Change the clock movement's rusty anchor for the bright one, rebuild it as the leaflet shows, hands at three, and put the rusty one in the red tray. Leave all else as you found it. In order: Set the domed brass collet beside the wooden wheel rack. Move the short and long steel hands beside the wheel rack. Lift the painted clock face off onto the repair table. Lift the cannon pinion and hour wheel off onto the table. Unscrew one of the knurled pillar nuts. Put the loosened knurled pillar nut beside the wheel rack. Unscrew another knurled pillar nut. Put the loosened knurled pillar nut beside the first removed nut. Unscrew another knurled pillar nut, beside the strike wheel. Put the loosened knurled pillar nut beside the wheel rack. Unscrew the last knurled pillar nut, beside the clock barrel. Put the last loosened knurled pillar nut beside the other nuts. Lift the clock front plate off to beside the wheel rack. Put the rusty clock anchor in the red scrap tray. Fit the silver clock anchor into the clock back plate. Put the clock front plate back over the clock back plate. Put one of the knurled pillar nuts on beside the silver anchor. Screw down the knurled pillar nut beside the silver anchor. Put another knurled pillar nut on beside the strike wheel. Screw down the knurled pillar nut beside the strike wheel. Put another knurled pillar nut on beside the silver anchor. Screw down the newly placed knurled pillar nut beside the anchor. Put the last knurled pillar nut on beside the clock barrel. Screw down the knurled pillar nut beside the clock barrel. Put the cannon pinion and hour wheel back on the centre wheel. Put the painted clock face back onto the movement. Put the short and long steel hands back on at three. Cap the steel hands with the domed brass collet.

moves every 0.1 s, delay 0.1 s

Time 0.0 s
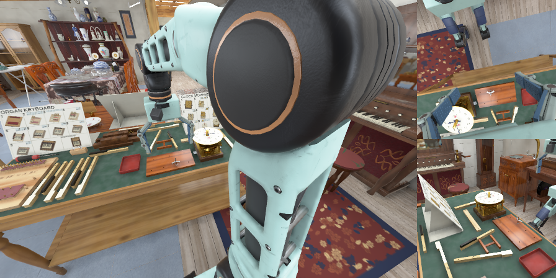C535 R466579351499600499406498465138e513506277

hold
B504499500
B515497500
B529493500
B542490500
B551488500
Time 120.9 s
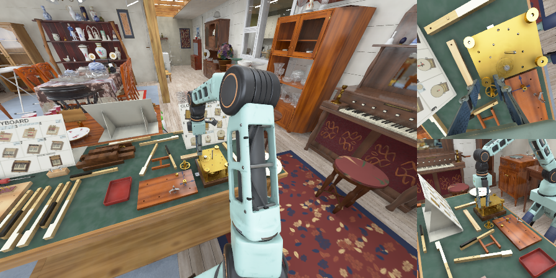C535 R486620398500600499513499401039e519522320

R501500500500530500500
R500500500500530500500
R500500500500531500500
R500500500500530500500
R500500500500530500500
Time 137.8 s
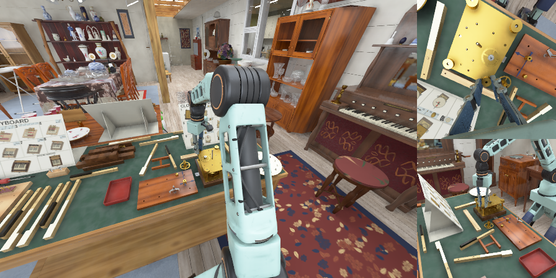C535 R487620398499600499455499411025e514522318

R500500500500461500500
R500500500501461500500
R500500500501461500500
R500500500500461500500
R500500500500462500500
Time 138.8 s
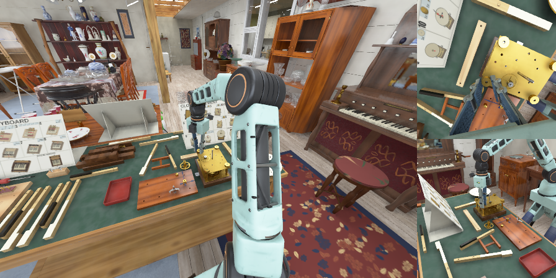C535 R486620397501600499586499449025e523523321

R500500500500461500500
R500500500500461500500
R501500500500461500500
R500500500500468500500
R500500500500483500500
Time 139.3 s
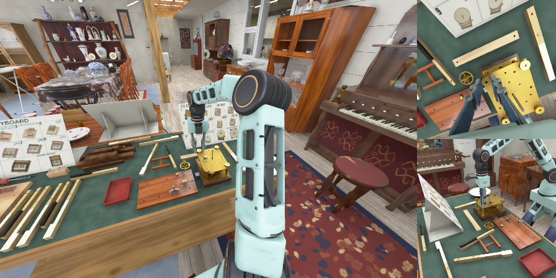C535 R486620396501600500598499521025e527525323

hold
hold
hold
hold
R500499500
hold
R499498500
hold
R500500500
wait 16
R500500500500500500515
R500500500500500500514
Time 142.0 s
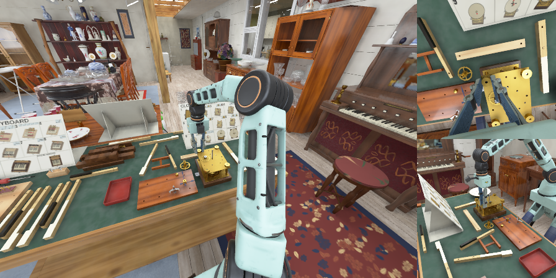C535 R486620396501600500593499536025e528526324

hold
hold
hold
hold
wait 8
R500500500500506500500
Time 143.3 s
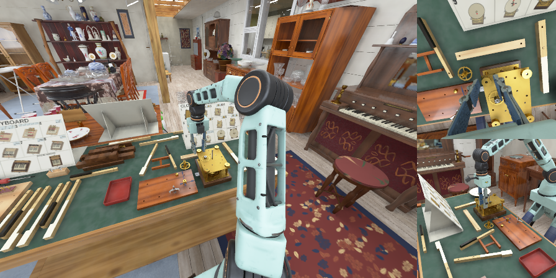C535 R486620396501600500593499536039e528526324

R500500500500518500500
R500500500500527500500
R499500500500530500500
R500500500500530500500
R500500500500530500500
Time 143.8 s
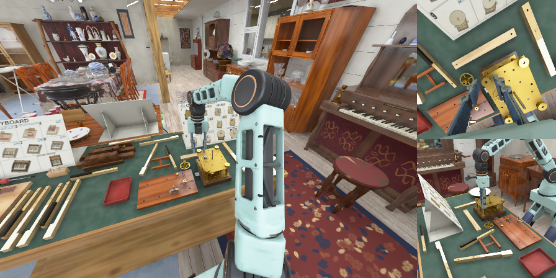C535 R486620397501600499600499500039e526525323

R500500501500530500500
R499500501500530500500
R499500500500530500500
R500500500500530500500
R501500500500530500500
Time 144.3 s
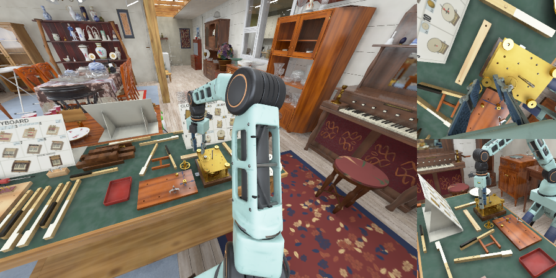C535 R486620397500600499587499451039e522524321

R500499500500530500500
R500499500500530500500
R500500500500530500500
R500501500500530500500
R500500500500530500500
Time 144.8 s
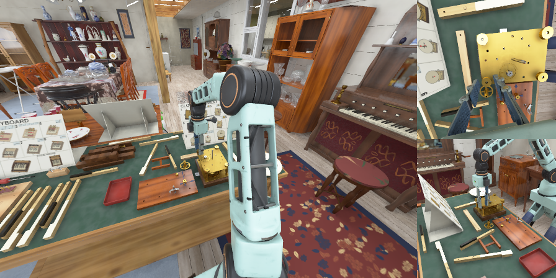C535 R486620398500600499540499408039e519522320

R500500500500531500500
R500500500500530500500
R500500500500530500500
R500500500500530500500
R500500500500530500500
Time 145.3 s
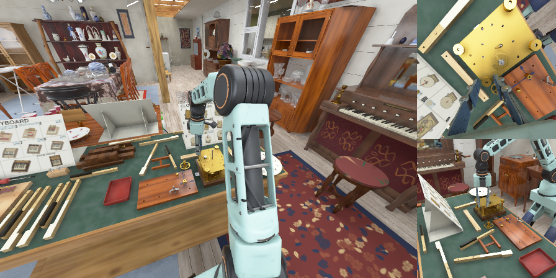C535 R487620398499600499483499401039e515522318

R500500499500530500500
R500500499500530500500
R500500500500530500500
R500500500500531500500
R500500500500530500500
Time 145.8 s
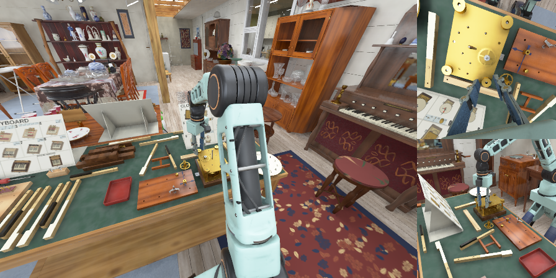C535 R487620397499600500436499423039e512521317

R501500500500529500500
R500500500500524500500
R500500500500512500500
hold
R500500501
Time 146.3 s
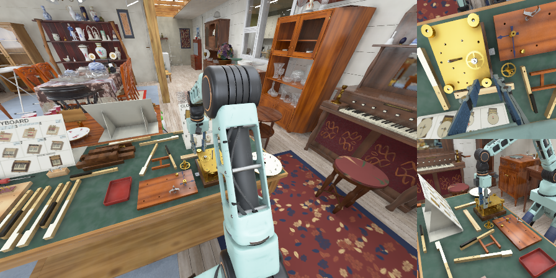C535 R488620397499600501407499464039e509521316

hold
hold
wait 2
R500500500500500500461
hold
hold
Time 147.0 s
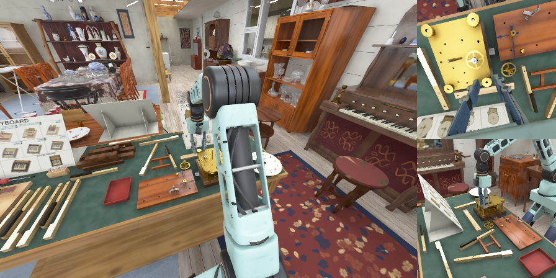C535 R488620397499600501407499464037e509521317

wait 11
R500500500
hold
hold
hold
hold
hold
hold
hold
hold
R500500500500493500500
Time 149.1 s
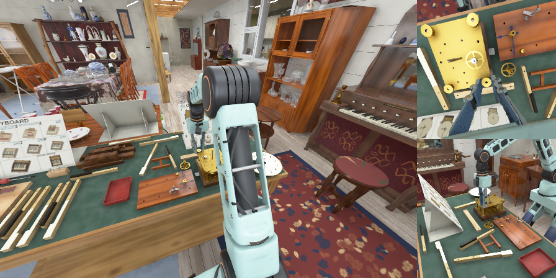C535 R487620397499600501407499464025e509521317

R500500500500477500500
R500500500500465500500
R500500500500461500500
R500500500500461500500
R500500500500461500500
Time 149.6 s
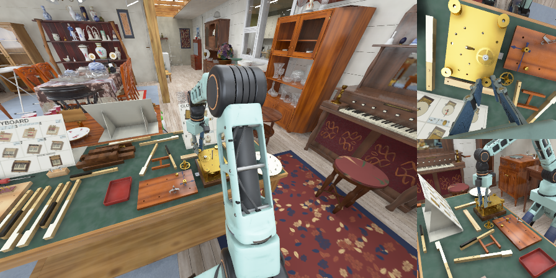C535 R487620398499600500438499422025e512521317

R500500500500461500500
R500500500500460500500
R500500500500461500500
R500500500500461500500
R500500500500461500500
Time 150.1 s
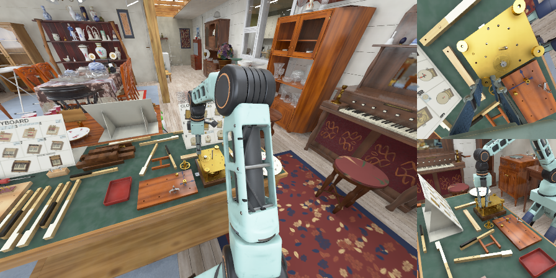C535 R486620398499600499507499400025e516522319

R500500500500461500500
R500500500500462500500
R500500500500461500500
R500500500500461500500
R500500500500460500500
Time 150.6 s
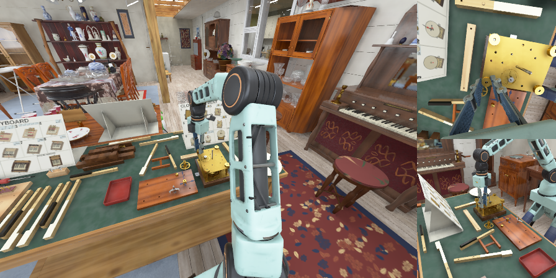C535 R486620397500600499573499432025e520523320

R500500500500461500500
R500500500500462500500
R500500500500461500500
R500500500500461500500
R500500500500461500500
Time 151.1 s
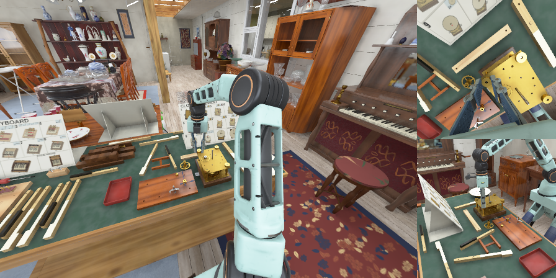C535 R486620397501600499600499500025e525525322

R500500500500469500500
R500500500500484500500
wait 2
R500500500500500500500
hold
R500499500
hold
R500498500
hold
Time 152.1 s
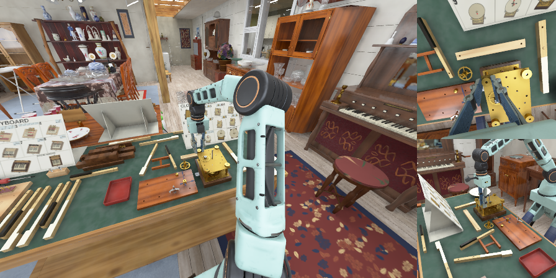C535 R486620396501600499593499536025e528526324

R500500500
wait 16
R500500500500500500515
R500500500500500500514
hold
hold
hold
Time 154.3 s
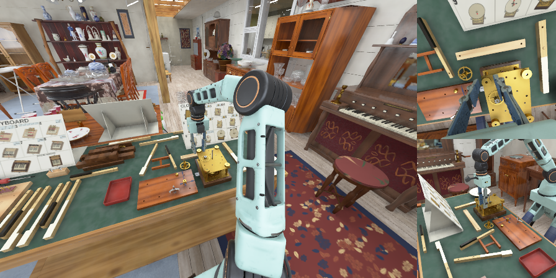C535 R486620396501600499593499536039e528526324

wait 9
R500500500500505500500
R500500500500517500500
R500500500500526500500
R500500500500530500500
R500500500500530500500
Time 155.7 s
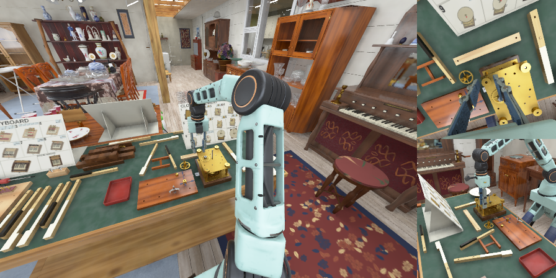C535 R486620397501600499598499519039e526525323

R500500500500531500500
R499500500500530500500
R500500500500530500500
R500500500500530500500
R500500500500530500500
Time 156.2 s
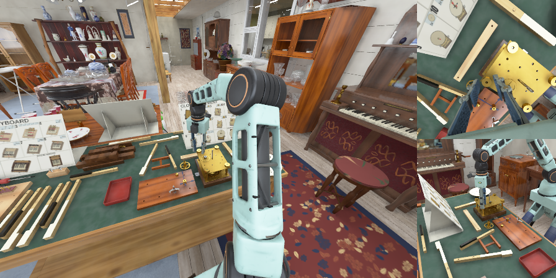C535 R486620397500600499592499462039e523524321

R500500500500530500500
R500499500500530500500
R500500500500530500500
R500500500500530500500
R500500500500529500500
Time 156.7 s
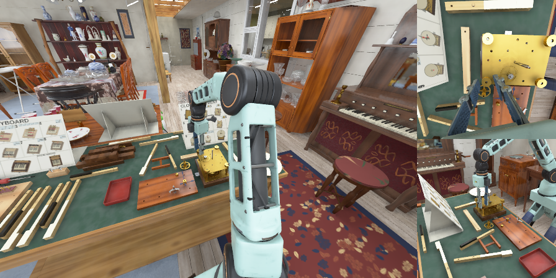C535 R486620398499600499551500414039e519522320

R500500500500530500500
R500500500500530500500
R501500500500530500500
R500500500500530500500
R500500500500530500500
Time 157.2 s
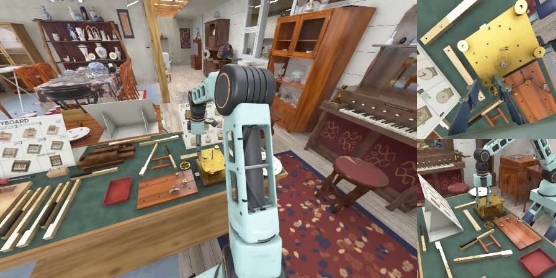C535 R487620398499600500496500400039e516521318

R500500500500530500500
R500500500500530500500
R500500500500530500500
R499500500500530500500
R500500500500530500500
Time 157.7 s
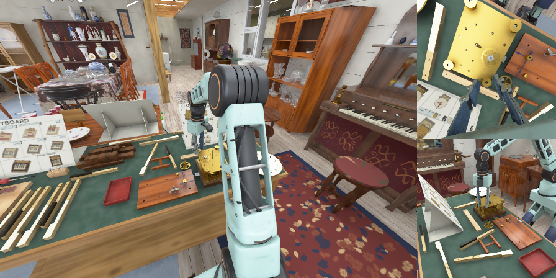C535 R487620398499600500442500419039e512521317

R500500500500530500500
R500500500500530500500
R500500501500525500500
R500500500500514500500
hold
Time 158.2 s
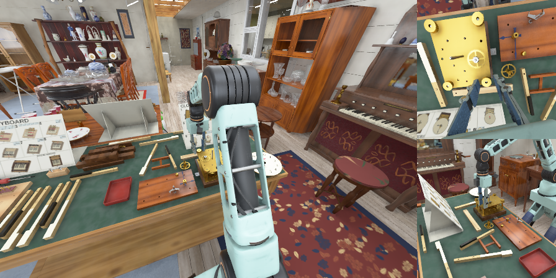C535 R487620397499600501408500461039e509521316

hold
hold
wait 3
R500500500500500500461
hold
hold
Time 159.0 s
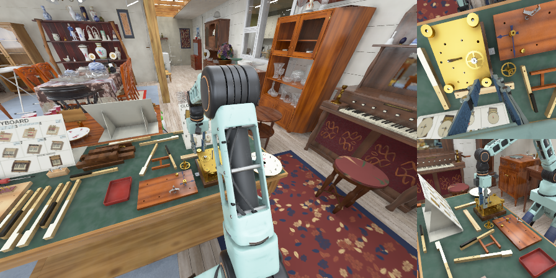C535 R487620397499600501407500464036e508521316

hold
hold
hold
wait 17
R500500500500494500500
R500500500500478500500
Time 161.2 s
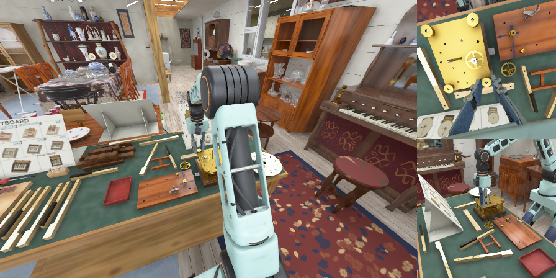C535 R487620397499600501407500464025e508521316

R500500500500466500500
R500500500500462500500
R500500500500461500500
R500500500500461500500
R500500500500461500500
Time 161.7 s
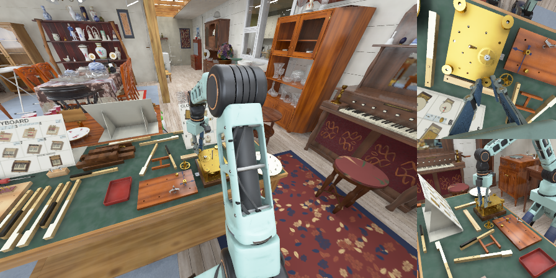C535 R487620398499600501443500418025e512521317

R500500500500461500500
R500500500500461500500
R500500500500461500500
R500500500500461500500
R500500500500461500500
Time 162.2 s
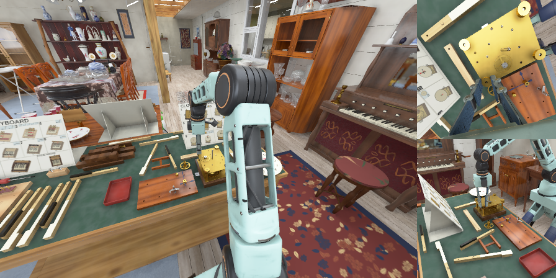C535 R486620398499600499514500401025e516522318

R500500500500461500500
R500500500500461500500
R500500500500461500500
R500500500500461500500
R500500500500462500500
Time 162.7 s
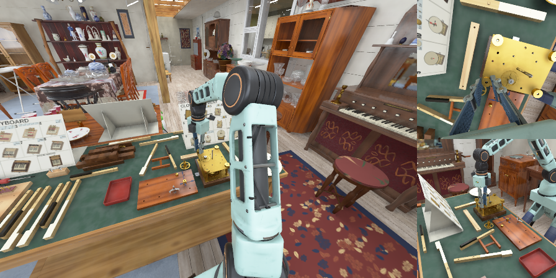C535 R486620397500600499578500437025e521523320

R500500501500461500500
R500500500500461500500
R500500500500460500500
R500500500500462500500
R500500500501468500500
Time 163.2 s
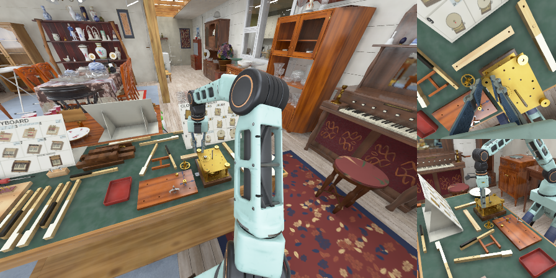C535 R486620397501600499600500507025e525525323

R500500500501482500500
hold
hold
R500500500500500500500
hold
R500499500
hold
hold
R500498500
R500500500
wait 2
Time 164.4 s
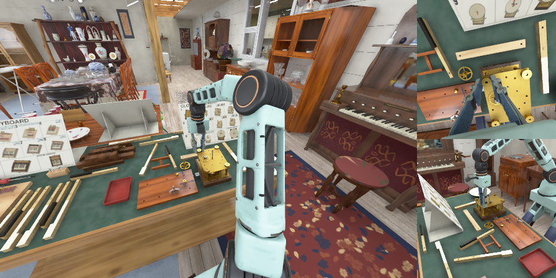C535 R486620396501600500593499536025e527525323

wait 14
R501500500500500500514
hold
R500500500
hold
hold
hold
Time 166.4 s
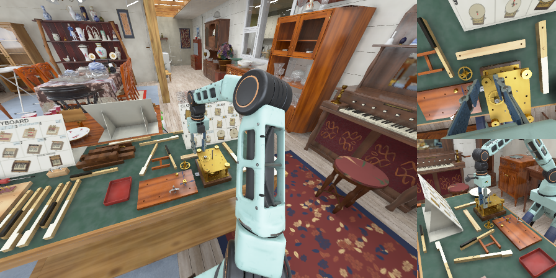C535 R486620396501600500593499536039e527525323

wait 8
R500500500500500500461
hold
hold
hold
hold
hold
